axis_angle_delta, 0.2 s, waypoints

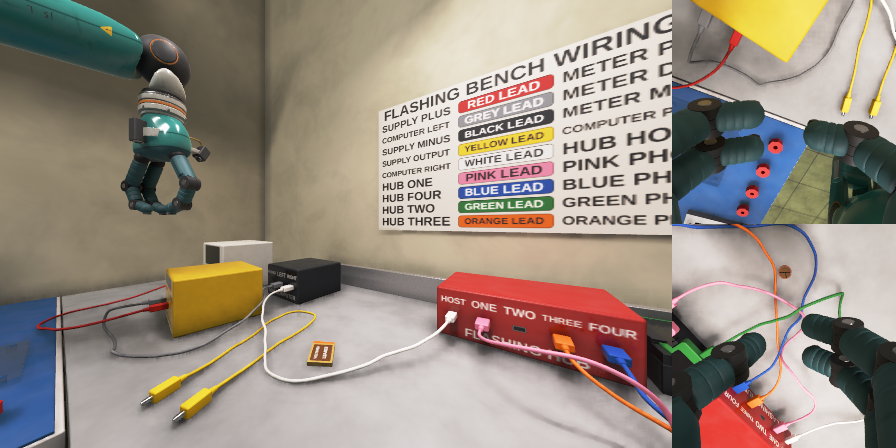R 399 -149 203, 0 -1 -100, -84 54 0, 23, tips 0 -20 146, 12 19 147, -12 19 147. L 296 475 202, 0 -1 -100, 30 -95 0, 22, tips 0 20 130, 12 -19 130, -12 -19 130. Base. Head 36 0. Camera 172 53 188, 81 59 0, 59 -81 0

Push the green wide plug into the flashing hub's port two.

right position: -0.2 0.5 -0.2; rotation: 0.00 0.00 1.00 0.7; gripper: 2.3; thumb: 0.0 0.0 0.0; index: 0.0 0.0 0.0; middle: 0.0 0.0 0.0
left position: 0.0 0.0 0.0; rotation: 0.75 0.51 0.42 0.1; gripper: 2.2; thumb: 0.0 0.1 0.0; middle: 0.0 -0.1 0.0
base: 0.0 0.0 0.0
head: -0.1 0.0
